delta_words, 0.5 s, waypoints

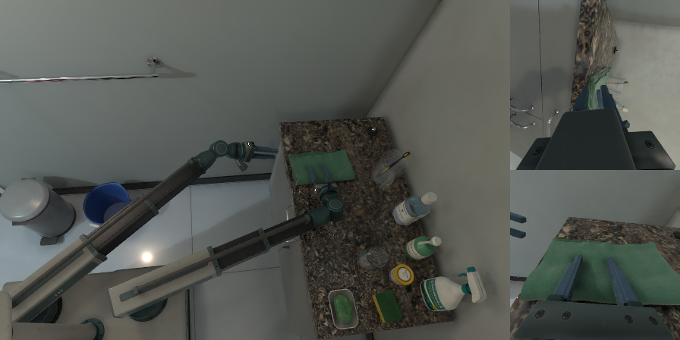R 345 1179 601, -11 39 91, 99 0 12, 47. L 164 1162 649, 94 32 13, 27 -91 31, 24. Camera 2075, 7 90 44, 100 -7 0

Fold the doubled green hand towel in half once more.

R left 21 down 1 near 2 tipaway 0 L left 3 down 1 near 5 tipaway 9 cw 4 tipleft 1 open 5
